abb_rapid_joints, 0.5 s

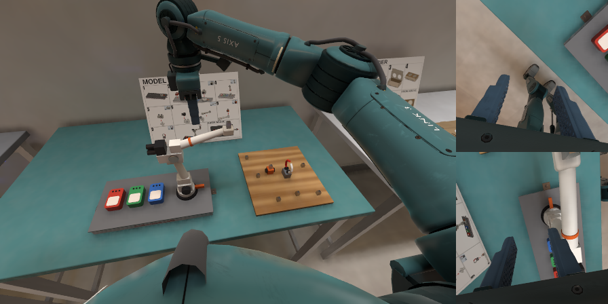R joints 96 5 -79 64 -90 103 -31, 525 5 292, 0 -1 -100, -100 0 0, 40. L joints 99 96 -88 123 96 -100 59, 310 420 248, 0 0 -100, 52 -85 0, 55. Torso joints 489. Base. Head -10 45. Camera 110 -14 557, 70 -12 -71, -17 -99 0
T_ROB_R: MoveAbsJ [95.6,4.6,-79.5,63.6,-90.3,103.0,-30.7], vmax, fine, tool0;
T_ROB_R: g_MoveTo 39.7;
T_ROB_L: MoveAbsJ [99.2,95.8,-87.6,123.0,95.5,-99.9,59.0], vmax, fine, tool0;
T_ROB_L: g_MoveTo 54.6;
Set_torso [489.1];
Set_base [0.0,0.0,0.0];
Set_head [-9.7,45.1];

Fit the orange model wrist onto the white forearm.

T_ROB_R: MoveAbsJ [89.7,21.6,-81.5,70.5,-93.2,98.1,-41.0], vmax, fine, tool0;
Set_base [0.0,-0.1,0.0];
